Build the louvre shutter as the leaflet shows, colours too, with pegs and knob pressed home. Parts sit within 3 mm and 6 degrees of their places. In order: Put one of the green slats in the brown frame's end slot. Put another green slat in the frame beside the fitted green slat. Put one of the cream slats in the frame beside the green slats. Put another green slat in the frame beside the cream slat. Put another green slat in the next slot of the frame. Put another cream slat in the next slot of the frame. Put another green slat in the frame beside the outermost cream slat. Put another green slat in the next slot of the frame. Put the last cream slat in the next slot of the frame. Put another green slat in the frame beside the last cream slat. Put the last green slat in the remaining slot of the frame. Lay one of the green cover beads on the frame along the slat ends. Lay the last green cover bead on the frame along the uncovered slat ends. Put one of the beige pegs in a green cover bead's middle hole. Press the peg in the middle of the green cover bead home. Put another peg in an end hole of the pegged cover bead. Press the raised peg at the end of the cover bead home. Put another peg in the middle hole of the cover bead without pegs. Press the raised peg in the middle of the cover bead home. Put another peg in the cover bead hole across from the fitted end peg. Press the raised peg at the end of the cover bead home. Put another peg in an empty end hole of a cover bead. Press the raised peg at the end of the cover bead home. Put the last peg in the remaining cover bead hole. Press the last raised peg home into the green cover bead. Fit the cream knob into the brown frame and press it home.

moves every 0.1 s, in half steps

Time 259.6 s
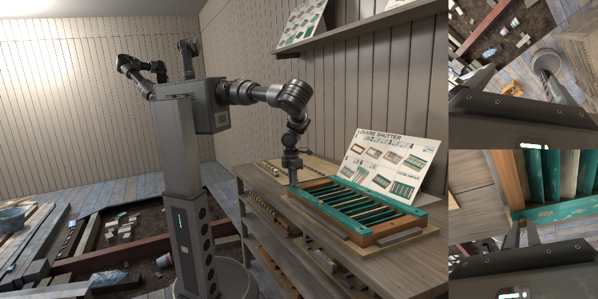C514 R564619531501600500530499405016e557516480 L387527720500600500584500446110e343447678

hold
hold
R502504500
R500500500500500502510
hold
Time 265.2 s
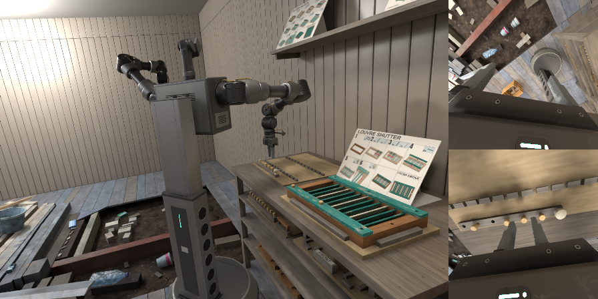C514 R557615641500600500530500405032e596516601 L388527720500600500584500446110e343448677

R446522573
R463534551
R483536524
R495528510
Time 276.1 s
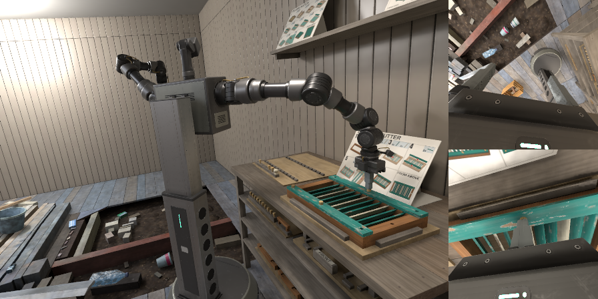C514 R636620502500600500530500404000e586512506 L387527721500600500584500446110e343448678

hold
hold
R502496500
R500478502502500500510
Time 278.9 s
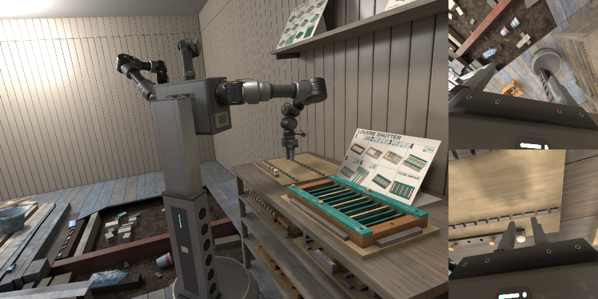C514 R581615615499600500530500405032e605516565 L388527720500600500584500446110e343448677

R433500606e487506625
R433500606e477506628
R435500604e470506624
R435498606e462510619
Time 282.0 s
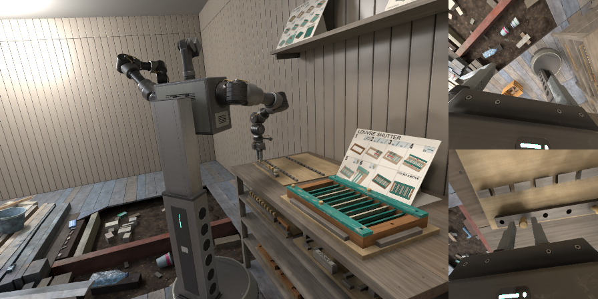C514 R545629674500600500530500405032e574530630 L388527720500600500584500446110e343447677

hold
hold
hold
hold
R500488500
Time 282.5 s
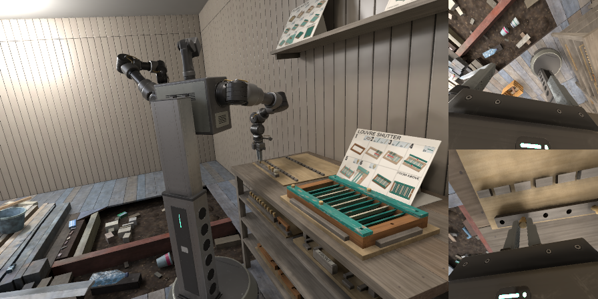C514 R545629674500600500530500405016e573530630 L388527720500600500584500446110e343447677

R500466500
R500436498
R503410494e523434492
R512406479
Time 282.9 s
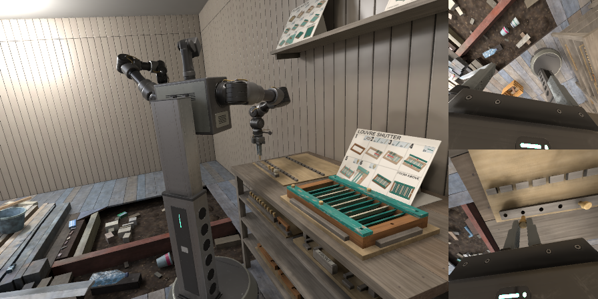C514 R545616673500600500530500405016e576523629 L388527721500600500584500446110e343448677

R524422458
R539454432
R553478413
R560494400500500502500
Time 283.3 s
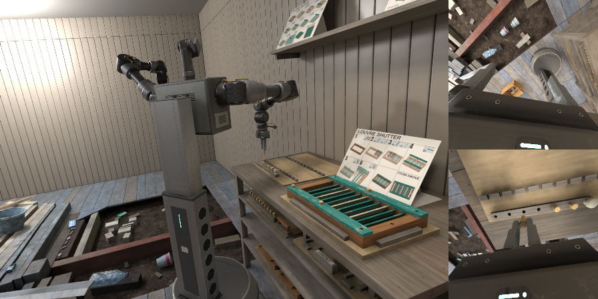C514 R553608660500600500530500405016e586515619 L388527721500600500584500446110e343448677

R563500396
R565502396
R566500398e549492392
R570500401e543488388
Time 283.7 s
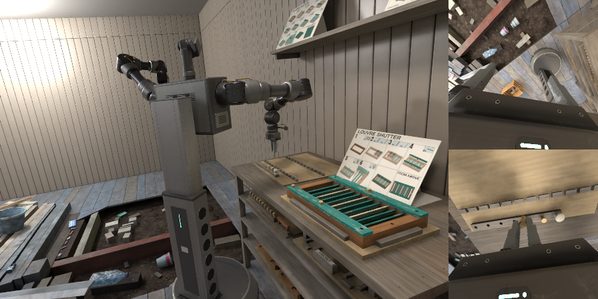C514 R566608640500600500530500405016e598514598 L388527720500600500584500446110e343448677

R572500405e535490387
R574502403e530490380
R574500403
R570500401
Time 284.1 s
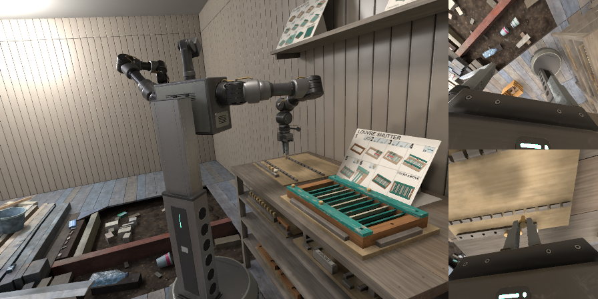C514 R580608621500600500530500405016e604512575 L388527720500600500584500446110e343448677

R566500398
R561500396
R555498393
R551500391
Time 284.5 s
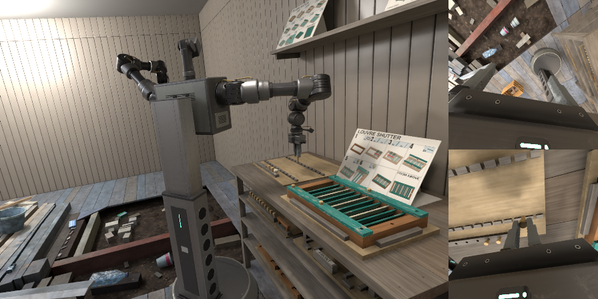C514 R592608601500600500530500405016e604512551 L388527720500600500584500446110e343448677

R550500386
R548500386
R549498390
R551500393
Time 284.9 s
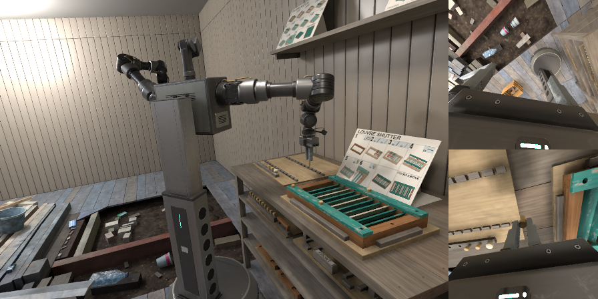C514 R602608579500600500530500405016e598512528 L388527720500600500584500446110e343448677

R553500393
R555500393
R559500393
R554502403
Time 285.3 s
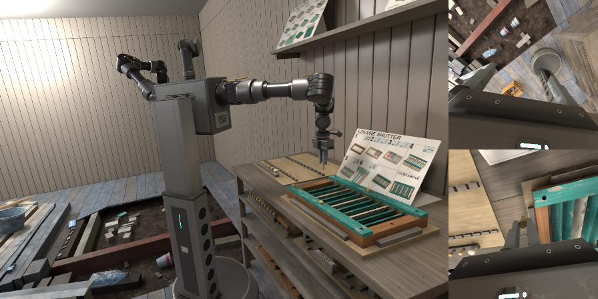C514 R613608559499600500530500405016e590511512 L388527720500600500584500446110e343448677

R544506418e470504461
R532510441e482506476
R520512466
R510510485
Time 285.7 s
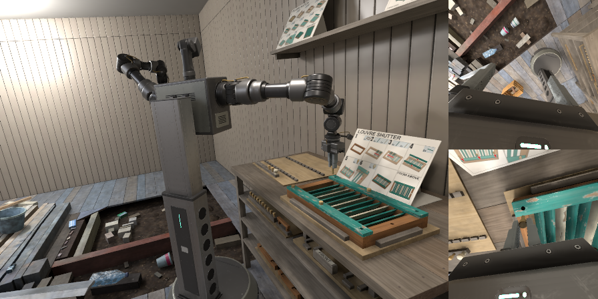C514 R618610548500600500530500405016e586512506 L388527720500600500584500446110e343448677

R503508494
R500504500
hold
hold
R510504505
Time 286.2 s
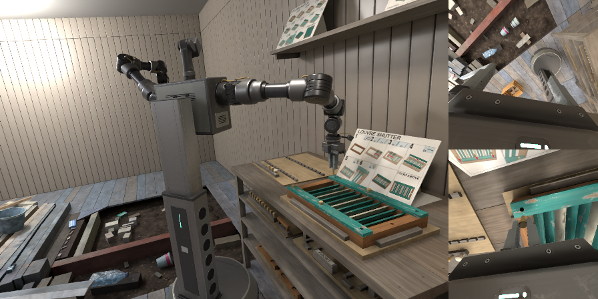C514 R619611548500600500530500405016e586512506 L388527720500600500584500446110e343448677

R519508508
R519514508
R512516505
R504516500
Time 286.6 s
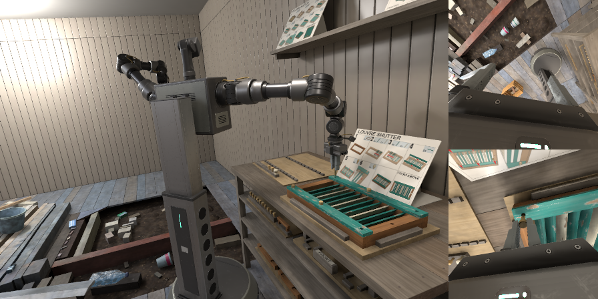C514 R622613549500600500530500405016e588512509 L388527720500600500584500446110e343448677

R500516500
R500520498
R500524500
R500524500
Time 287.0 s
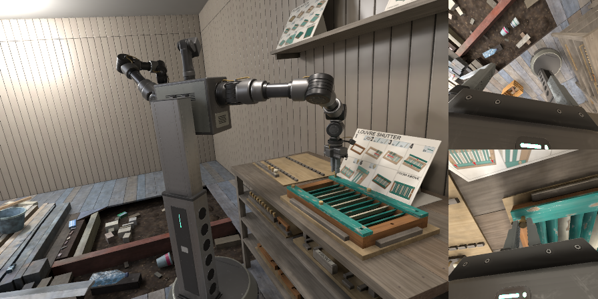C514 R622617549500600500530500405016e590512511 L388527720500600500584500446110e343448677

R500522500
R500516500
hold
hold
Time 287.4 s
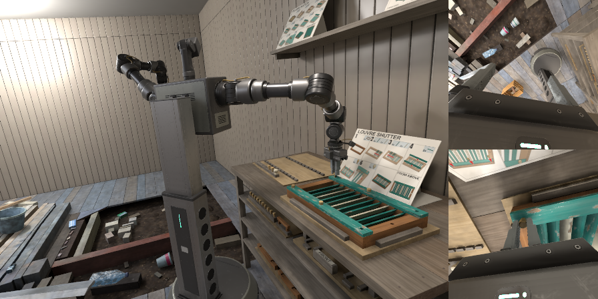C514 R622619549500600500530500405016e590512512 L387527720500600500584500446110e343448677

hold
R500504500
R500502500500500500510
R500500500
hold
